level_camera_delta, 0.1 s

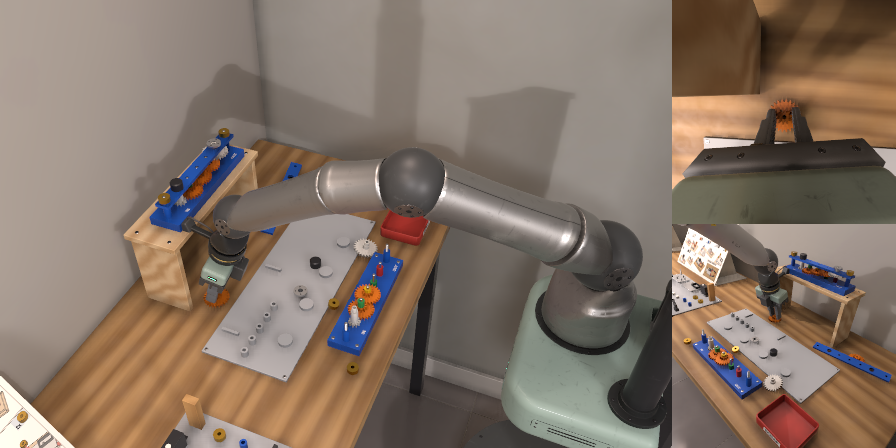R -256 1008 910, -30 95 8, 26 0 97, 22. Camera 1025, -1 67 74, 100 2 0

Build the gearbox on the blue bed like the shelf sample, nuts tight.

R509488500500504500478
